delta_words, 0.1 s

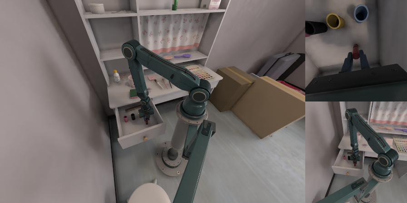R -49 701 477, 0 100 0, 93 0 36, 21. Camera 774, 0 72 70, 100 0 0

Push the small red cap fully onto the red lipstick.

R down 6 tipaway 0 close 21
